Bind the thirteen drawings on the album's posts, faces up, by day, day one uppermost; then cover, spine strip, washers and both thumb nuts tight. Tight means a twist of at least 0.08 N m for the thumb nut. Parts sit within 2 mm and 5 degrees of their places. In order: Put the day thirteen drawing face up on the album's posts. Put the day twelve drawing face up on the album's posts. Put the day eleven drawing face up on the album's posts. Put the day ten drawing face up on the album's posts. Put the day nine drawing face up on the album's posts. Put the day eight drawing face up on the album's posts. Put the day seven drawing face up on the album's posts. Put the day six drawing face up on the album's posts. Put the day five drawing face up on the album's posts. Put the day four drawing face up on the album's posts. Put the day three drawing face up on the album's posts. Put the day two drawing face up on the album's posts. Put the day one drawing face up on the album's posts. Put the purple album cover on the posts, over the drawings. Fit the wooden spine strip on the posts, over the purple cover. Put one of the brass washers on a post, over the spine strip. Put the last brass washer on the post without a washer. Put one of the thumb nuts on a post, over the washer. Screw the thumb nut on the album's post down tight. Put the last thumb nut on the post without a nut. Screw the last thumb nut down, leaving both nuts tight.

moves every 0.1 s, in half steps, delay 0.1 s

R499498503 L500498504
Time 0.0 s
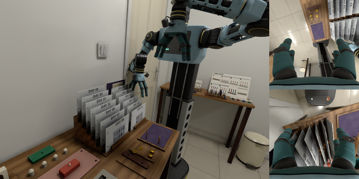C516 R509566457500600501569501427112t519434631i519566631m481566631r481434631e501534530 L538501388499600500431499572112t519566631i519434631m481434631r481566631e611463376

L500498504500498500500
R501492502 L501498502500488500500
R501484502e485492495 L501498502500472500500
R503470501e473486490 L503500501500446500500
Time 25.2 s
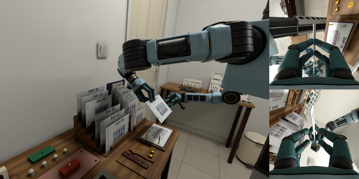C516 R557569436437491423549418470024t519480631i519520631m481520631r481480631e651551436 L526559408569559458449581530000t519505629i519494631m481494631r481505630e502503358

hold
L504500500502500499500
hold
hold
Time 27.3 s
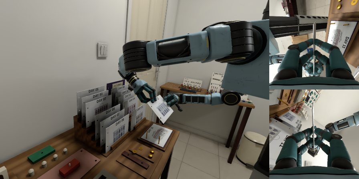C516 R550567427438489422553421468005t519489631i519509631m481512631r481491631e647552431 L527560408570558458450582530000t519505629i519494631m481494631r481505630e502504359

Rm500496501r500500499 Lt500474483i500542459
Rt500504500i500500499m500496500r500500499
Rt500501500i500498499m500499500r500503499
Rt500512494i500480489m500482490r500522489 L503498501
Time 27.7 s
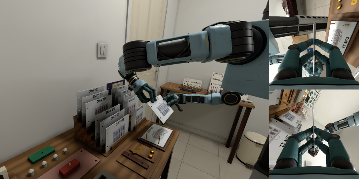C516 R550567427438489422553421468000t519492631i519508632m481508632r481491631e647552431 L527560408570558458450582530000t519505630i519494631m481494631r481505630e502504359

Rt500522486i500464474m500467476r500537475 L501498502t500480488i500536471m500535472r500468476
Rt500529478i500456460m500458462r500543461 L494492506t500493497i500514493m500514493r500488494
L486486511t500501500i500499500m500499500r500501500
R502500499t500527480i500458461m500460463r500541462 L479478515500500504500t500503500i500497500m500497500r500503500
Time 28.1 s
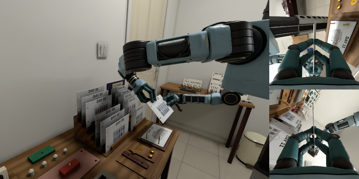C516 R550567427438489422553421468000t519494629i519505631m481506630r481495630e647552431 L527559408570558458451582530000t519506630i519493631m481493631r481506630e502504359

R504504500501500497500 L475474517504500507500t500504500i500495500m500496500r500505500
R504510500498500492500r500541463 L479474512510500517500t500512500i500488499m500489499r500512500
R504516500496502486500 L487478505516500528500t500511501i500489500
R504526502493502476500 L497482499525500543500t500508501i500492500m500492500
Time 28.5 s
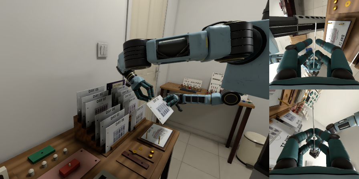C516 R550568427437490423551420469000t518494629i519505631m481506630r481495630e647552431 L523556411567562459447578532012t518514630i519486631m481486631r481513630e502502361

R505534504491502468500 L503486494533500555500i500497500m500497500
R507540508489502462500 L509486492538500564500
R509544507487504459500 L511486491541500566500t500495500i500505500m500505500r500496500
R510546508486504457500 L511488491542500568500
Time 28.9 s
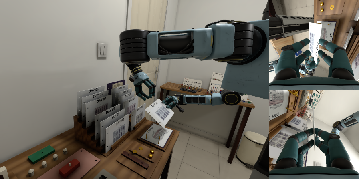C516 R550574428436497424537411472000t518494629i519505631m481506630r481495630e648552432 L522555410545585471427553543022t518519631i519481631m481481631r481519631e500497352

R509548507485504455500e507496517 L511488491543500570500t500496500
R507550508487504454500 L511490491542500568500t500497499i500504499m500504499r500497499
R505548509487504454500 L511492491541500566500t500492497i500513495m500513495r500488496
R504544507487504459500 L512494493536500558500t500500501i500501500m500500501r500499501
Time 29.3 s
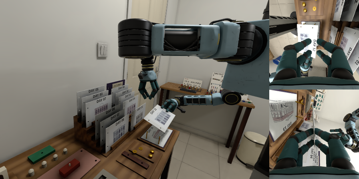C516 R551582429435507425514403479000t518494629i519505631m481506630r481495630e649552434 L522554409510599492415513550011t518513631i519486631m481487631r481514630e500493340

R503538505489504465500 L510494494531500549500t500502501i500498501m500498501
R505530504493502472500 L507494496522500533500
R505520504496502481500 L505494497513500522500r500503501
R504512502498500489500
